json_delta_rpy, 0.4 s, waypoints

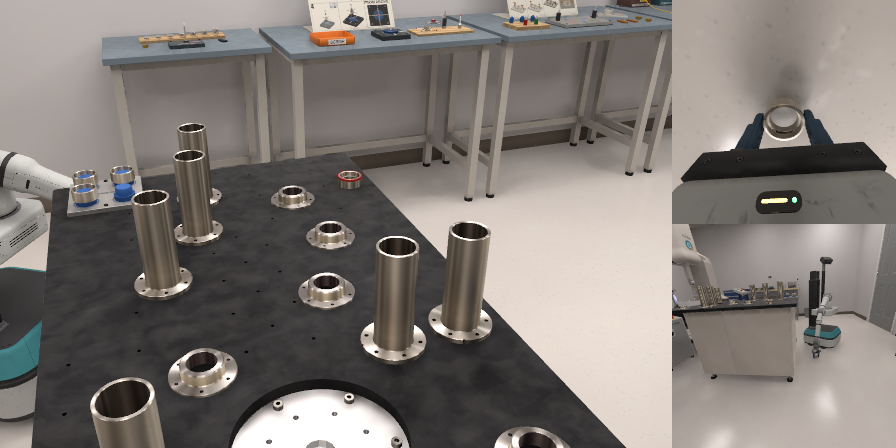R 153 -536 40, 0 1 -100, 49 87 1, 56. Base. Camera -1361 -1413 1420, 86 20 -46, 22 -97 -1

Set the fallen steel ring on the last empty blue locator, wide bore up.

{"arm": {"position": {"x": -0.3, "y": -0.3, "z": 106.3}, "grip": 0.42}}
